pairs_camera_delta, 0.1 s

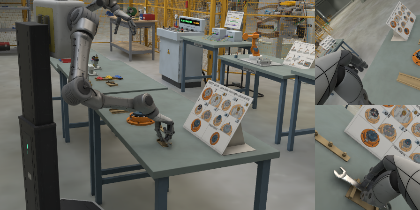R 34 167 2002, 3 96 27, 93 -12 35, 8, tips 16 38 134, 25 62 135, 7 62 136, -11 43 66. L -213 -462 2560, -2 96 28, -98 -8 20, 104, tips 9 10 133, 25 -112 135, 6 -113 135, -11 -113 131. Base. Camera 743, 2 -96 -28

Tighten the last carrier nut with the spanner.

R: position x=+0 y=+0 z=+0 grip=-8 thumb thumb_x=+2 thumb_y=+20 thumb_z=-7 index index_x=-2 index_y=-10 index_z=-4 middle middle_x=-1 middle_y=-11 middle_z=-5 ring ring_x=+0 ring_y=+1 ring_z=-3 | L: position x=+0 y=+0 z=+0 rotation rx=-0.1 ry=+0.0 rz=+0.0 | base forward=+0 left=+0 turn_left=+0.0
